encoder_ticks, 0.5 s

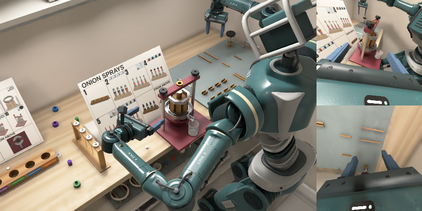R joints 97 26 -100 32 -81 92 -107, 634 -342 156, 0 0 -100, 92 38 0, 68. L joints 130 113 -130 106 -27 78 -86, 326 353 203, 25 -95 -21, -97 -25 0, 109. Torso joints 395. Base. Camera -399 877 1057, 58 -46 -67, -64 -77 -3
3153,2349,908,2415,1130,3092,830,68,3528,3334,569,3253,1738,2938,1075,109,395,0,0,2048

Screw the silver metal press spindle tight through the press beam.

3154,2351,908,2419,1130,3092,832,68,3538,3323,576,3162,1749,3016,1052,109,395,1,-37,2048
